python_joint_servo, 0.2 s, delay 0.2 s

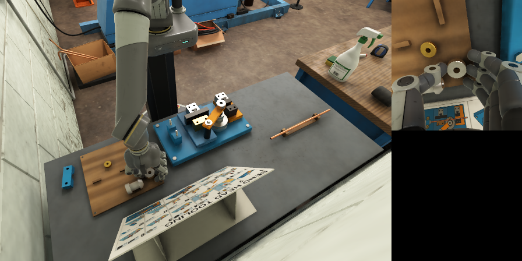R joints 22 52 -7 86 -4 49 -121, 615 -281 32, 0 0 -100, 26 97 0, 34, tips 0 -30 176, 30 28 177, 0 27 178, -30 25 178. Torso joints 840. Base. Camera 967 -287 729, -51 29 -81, 47 88 2
arm.servo_j([0.384, 0.908, -0.123, 1.504, -0.075, 0.856, -2.104])
arm.gripper.move(0.034)
arm.move_thumb(0.000, -0.030, 0.176)
arm.move_index(0.030, 0.028, 0.177)
arm.move_middle(0.000, 0.027, 0.178)
arm.move_ring(-0.030, 0.025, 0.178)
torso.move(0.840)
base.move(0.000, 0.000, 0.000)

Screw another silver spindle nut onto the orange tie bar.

arm.servo_j([0.348, 0.825, -0.124, 1.563, -0.102, 0.886, -2.094])
arm.gripper.move(0.018)
arm.move_thumb(0.000, -0.023, 0.174)
arm.move_index(0.030, 0.022, 0.177)
arm.move_middle(0.000, 0.020, 0.177)
arm.move_ring(-0.030, 0.021, 0.177)
